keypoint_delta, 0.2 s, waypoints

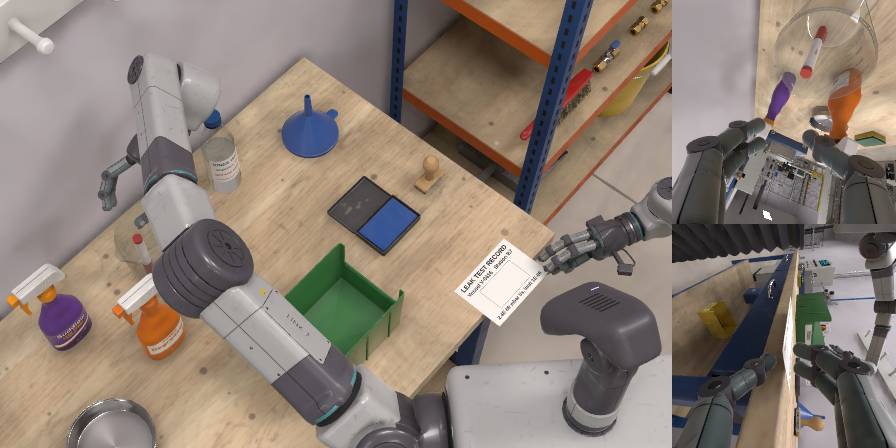R 359 1626 836, -91 14 -38, -13 -99 -5, 18, tips 0 -17 146, 12 18 146, -12 18 146. L -374 1389 824, -53 69 -50, 84 31 -45, 40, tips 0 29 146, 12 -28 147, -12 -28 147. Camera 2529, -2 87 50, 100 2 0

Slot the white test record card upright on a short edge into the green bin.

R487501494499494501500503501t500501500i500501500m500501500 L500500500504501498496499502t500500500i500500500m500500500
